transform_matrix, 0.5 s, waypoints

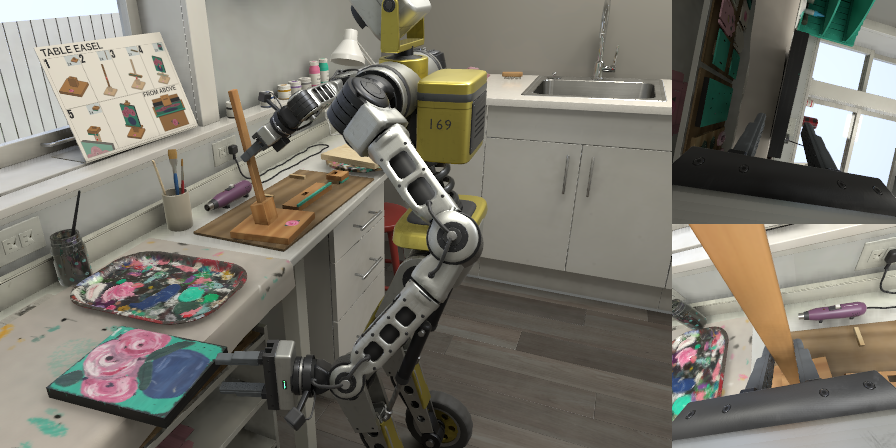R 465 -19 213, 77 7 -64, 9 -100 0, 27. L 170 544 13, 94 34 0, 0 0 100, 50. Base. Camera -344 1146 617, 40 -82 -40, -91 -42 -4
right matrix: 0.635 0.094 0.767 0.465 0.061 -0.996 0.071 -0.019 0.770 0.002 -0.638 0.213; gripper: 0.027
left matrix: -0.339 0.000 0.941 0.170 0.941 -0.003 0.339 0.544 0.003 1.000 0.001 0.013; gripper: 0.050
base: 0.000 0.000 0.000

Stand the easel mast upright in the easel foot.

right matrix: 0.635 0.093 0.767 0.463 0.061 -0.996 0.070 -0.019 0.770 0.003 -0.638 0.201; gripper: 0.000
